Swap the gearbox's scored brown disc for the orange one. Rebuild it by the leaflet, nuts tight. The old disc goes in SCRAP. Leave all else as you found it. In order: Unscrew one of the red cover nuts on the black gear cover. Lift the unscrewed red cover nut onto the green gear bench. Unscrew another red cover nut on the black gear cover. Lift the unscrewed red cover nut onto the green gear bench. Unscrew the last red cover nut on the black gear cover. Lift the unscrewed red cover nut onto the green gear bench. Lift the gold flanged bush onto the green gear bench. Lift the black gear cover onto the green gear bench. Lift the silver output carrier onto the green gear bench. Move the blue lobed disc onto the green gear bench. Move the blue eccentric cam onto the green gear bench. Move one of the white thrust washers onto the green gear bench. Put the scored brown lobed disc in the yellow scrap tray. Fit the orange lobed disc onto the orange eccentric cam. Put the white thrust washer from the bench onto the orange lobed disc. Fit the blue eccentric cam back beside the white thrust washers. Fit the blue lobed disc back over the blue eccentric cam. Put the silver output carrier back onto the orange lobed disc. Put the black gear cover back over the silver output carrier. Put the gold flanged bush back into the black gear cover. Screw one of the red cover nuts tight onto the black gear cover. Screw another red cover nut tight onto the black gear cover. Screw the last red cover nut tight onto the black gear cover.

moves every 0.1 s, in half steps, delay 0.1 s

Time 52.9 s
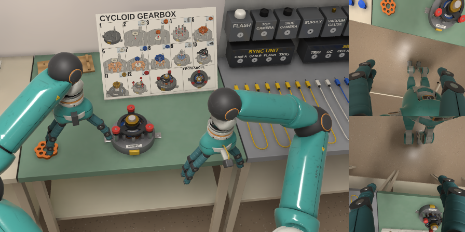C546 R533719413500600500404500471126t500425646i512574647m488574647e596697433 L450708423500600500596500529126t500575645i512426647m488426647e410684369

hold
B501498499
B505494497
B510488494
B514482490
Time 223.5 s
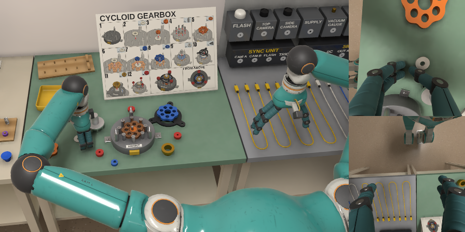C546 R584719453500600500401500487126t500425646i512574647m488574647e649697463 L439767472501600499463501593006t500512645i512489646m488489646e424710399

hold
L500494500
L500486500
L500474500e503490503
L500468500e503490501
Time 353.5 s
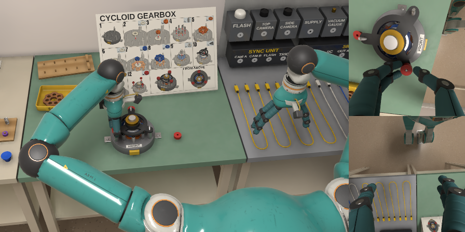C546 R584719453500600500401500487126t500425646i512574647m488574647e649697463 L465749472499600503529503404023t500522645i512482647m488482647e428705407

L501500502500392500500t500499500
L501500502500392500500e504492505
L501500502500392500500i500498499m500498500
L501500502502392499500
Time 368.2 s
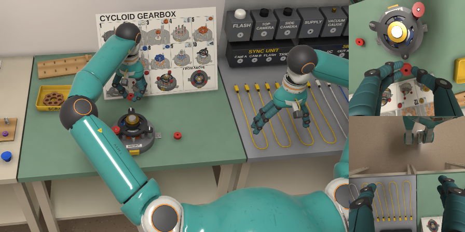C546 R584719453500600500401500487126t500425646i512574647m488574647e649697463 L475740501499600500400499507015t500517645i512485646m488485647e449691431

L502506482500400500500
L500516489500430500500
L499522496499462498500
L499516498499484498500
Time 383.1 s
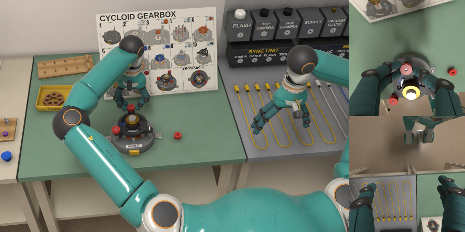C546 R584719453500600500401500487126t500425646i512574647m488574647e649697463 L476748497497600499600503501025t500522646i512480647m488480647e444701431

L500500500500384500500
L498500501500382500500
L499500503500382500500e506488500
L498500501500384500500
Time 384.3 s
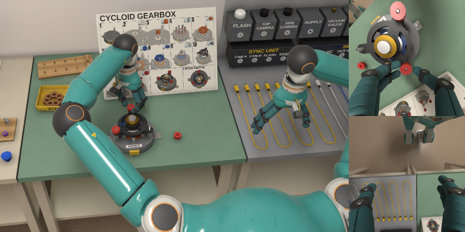C546 R584719453500600500401500487126t500425646i512574647m488574647e649697463 L475748497503600498410504544025t500522646i512479647m488479647e445695429

L499502498500384500500
L501502497502384499500e500484489
L501500497502392499500
L502500499500432500500
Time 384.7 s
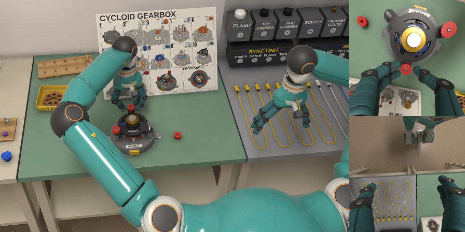C546 R584719453500600500401500487126t500425646i512574647m488574647e649697463 L475749497503600501409503458025t500522646i512479647m488479647e445693427

L500502500500476500500
L500500500500496500500
hold
Lt500495500i500505500m500505500
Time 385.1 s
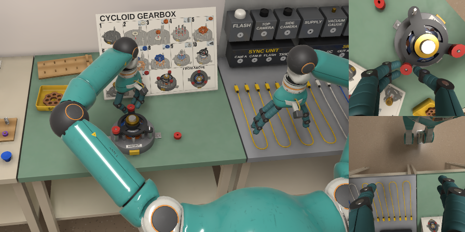C546 R584719453500600500401500487126t500425646i512574647m488574647e649697463 L475749496502600502426503433025t500522646i512479647m488479647e445692426

L500500500500504500500i500506500
L500500500500506500500t500494500m500505500
L500500500500506500500t500499500m500506500
L500500500500508500500t500494497i500505498m500505498
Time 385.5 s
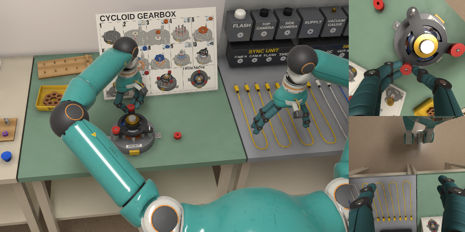C546 R584719453500600500401500487126t500425646i512574647m488574647e649697463 L475748496502600502424503435019t500519646i512483647m488483647e445692426

L500502500500510500500t500488494i500509496m500509496
L498502501500518500500t500482492i500513494m500512494
L498500501500546500500i500512495m500511495
L499498503500578500500t500484494m500511496
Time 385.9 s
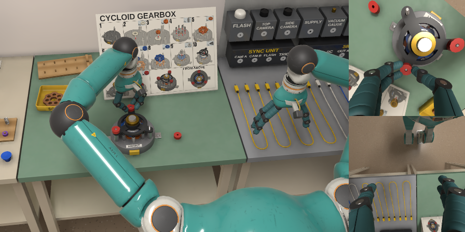C546 R584719453500600500401500487126t500425646i512574647m488574647e649697463 L475749497503600502416503445016t500517645i512484646m488484646e445692426

L499498503500600500500
L501500502500610500500e504506509
L501500502498614501500
L501498502498616501500
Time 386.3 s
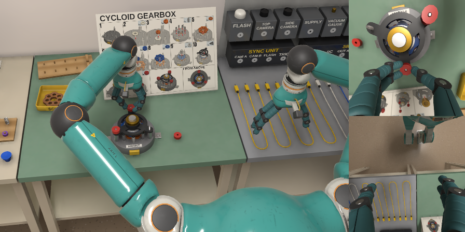C546 R584719453500600500401500487126t500425646i512574647m488574647e649697463 L475749497504600499402504518016t500517645i512484646m488484646e444694428

L501500502500618500500
L501500502500618500500e504508509
L503498501500616500500
L503500501500616500500
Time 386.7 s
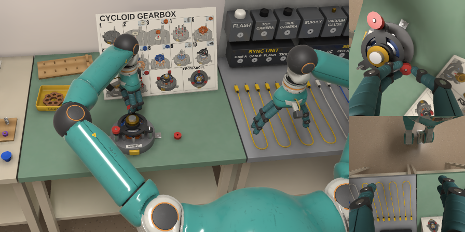C546 R584719453500600500401500487126t500425646i512574647m488574647e649697463 L475749497502600496452504588016t500517645i512484646m488484646e445697430

L503500501500616500500e503506507
L502498499500616500500
L502498499500616500500
L502500499500616500500e498504501
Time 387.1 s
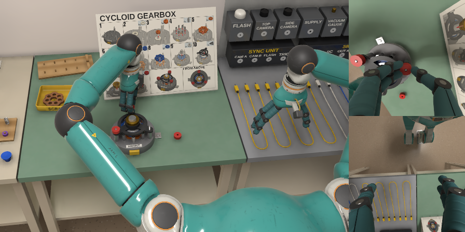C546 R584719453500600500401500487126t500425646i512574647m488574647e649697463 L475749497499600496538504593016t500517645i512484646m488484646e445698431

L501500497500616500500
L501498497500616500500
L499500498500618500500
L499500498500618500500e494504496
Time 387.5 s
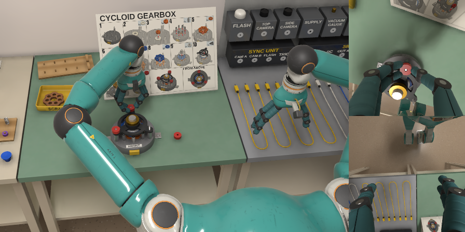C546 R584719453500600500401500487126t500425646i512574647m488574647e649697463 L476749497497600499595504530016t500517645i512484646m488484646e444700431

L499498498500616500500
L499498498500616500500
L497500499500616500500
L497500499500616500500e493502494
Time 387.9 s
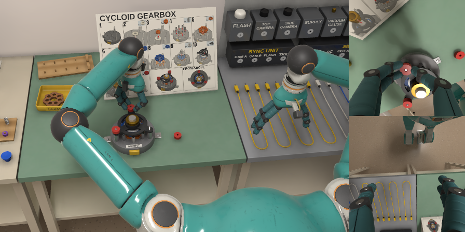C546 R584719453500600500401500487126t500425646i512574647m488574647e649698463 L476749496497600502583503445016t500517645i512484646m488484646e443702430

L497498499499616503500
L498498501501616502500
L498500501500616500500
L496500501498608501500
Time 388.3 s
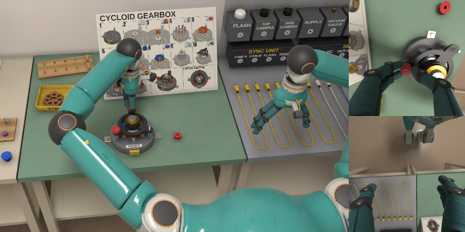C546 R584719453500600500401500487126t500425646i512574647m488574647e649697463 L475749496499600504510504401016t500517645i512484646m488484646e441703429

L498500501498568501500
L500498500500524500500
hold
hold
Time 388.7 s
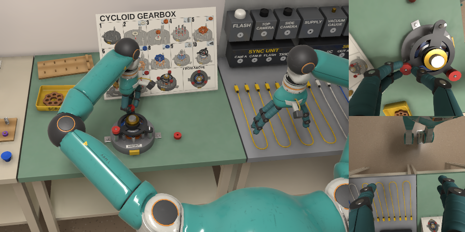C546 R584719453500600500401500487126t500425646i512574647m488574647e649697463 L475749496501600503469503405016t500517645i512484646m488484646e441705429

L501498502500496500500t500492497i500506498m500506498
L501498502500486500500t500499500i500501500m500501500
L500498500500452500500t500501500i500498500m500498500e502486495
L502498499500416500500t500502500i500497500m500497500
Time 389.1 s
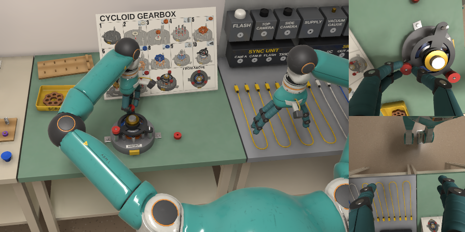C546 R584719453500600500401500487126t500425646i512574647m488574647e649697463 L475749496500600503478503402018t500518646i512483647m488483647e441705430

L503498501502396499500t500503500i500496500m500497500
L503500501502386499500
L501500502500384500500t500501499
L501500502500384500500e510486505
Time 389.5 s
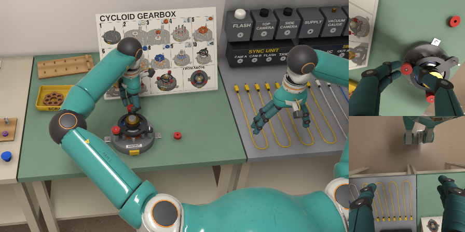C546 R584719453500600500401500487126t500425646i512574647m488574647e649697463 L476748497498600503555504417024t500521646i512480647m488480647e442703430

L503500501502382499500t500501500m500499500
L503500501502382499500
L501500502500384500500
L499500503500384500500e508492505
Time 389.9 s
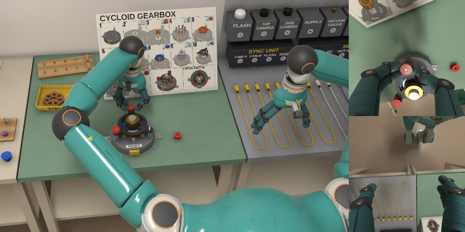C546 R584719453500600500401500487126t500425646i512574647m488574647e649697463 L476748497496600500599504490026t500522646i512479647m488479647e443701431

L499500503502382499500
L498500501502382499500
L498500501500384500500e506490500
L499500503500384500500
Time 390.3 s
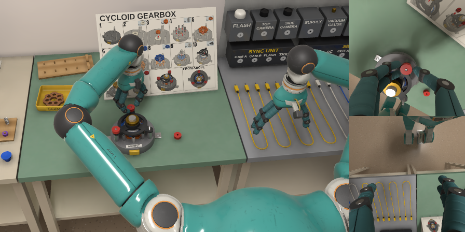C546 R584719453500600500401500487126t500425646i512574647m488574647e649697463 L475748497497600497570504571026t500522646i512479647m488479647e445700431

L498500501500382500500
L497500499500382500500e500490496
L497500499502384499500
L498500501502384499500
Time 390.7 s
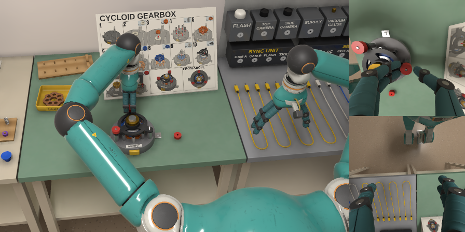C546 R584719453500600500401500487126t500425646i512574647m488574647e649697463 L475748497500600496488504599026t500522646i512479647m488479647e446698431

L497500499500382500500
L497500499500382500500e501486491
L499500498500384500500
L501500497500384500500
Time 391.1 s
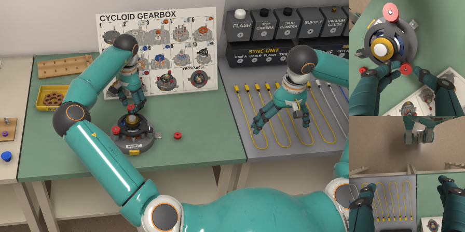C546 R584719453500600500401500488126t500425646i512574647m488574647e649697463 L475748497502600498416503553026t500522646i512479647m488479647e445696429

L499500498502382499500
L499502498502382499500e498486488
L501502497500384500500
L502500499500392500500
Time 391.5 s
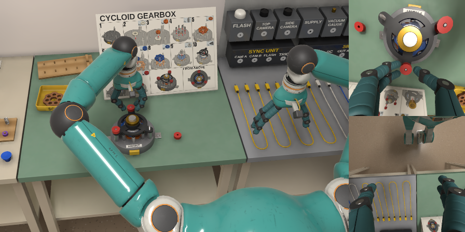C546 R584719453500600500401500487126t500425646i512574647m488574647e649697463 L475749497503600501405503468026t500522646i512479647m488479647e444693427

L500500500500432500500
hold
hold
hold
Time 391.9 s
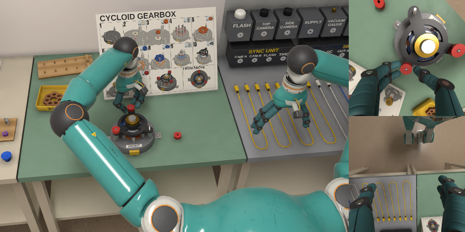C546 R584719453500600500401500487126t500425646i512574647m488574647e649697463 L475749497502600502426503433026t500522646i512479647m488479647e445692426

L502500499500502500500t500495500i500505500m500505500
L500500500500504500500
L500500500500508500500t500495500i500505500m500505500
L500500500500508500500t500500499i500502500m500505500
L500502500500510500500t500498499m500501499
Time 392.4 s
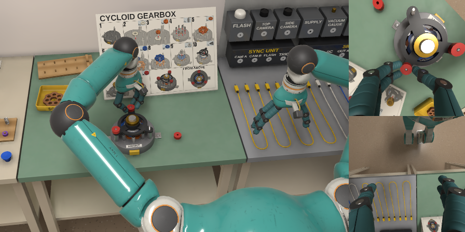C546 R584719453500600500401500487126t500425646i512574647m488574647e649697463 L475749497502600502424503435019t500519646i512482647m488483647e445692426

L500502500500518500500t500492497i500506498m500505498
L498500501500546500500t500485495i500510496m500508496
L498500501500578500500t500487495m500508497e501502502
L499500503500600500500t500488496
